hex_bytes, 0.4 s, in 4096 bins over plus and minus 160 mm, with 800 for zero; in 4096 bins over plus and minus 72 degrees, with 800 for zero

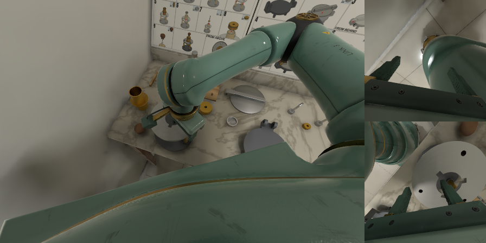R 2 400 171, 1 100 2, -64 -1 76, 68. L -240 883 -72, 0 100 0, 97 0 26, 110. Base. Head -15 64. Camera 1351, 0 90 44, 100 0 0

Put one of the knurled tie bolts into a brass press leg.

7F48056FA80080080061F800800800800800800000800800800800800
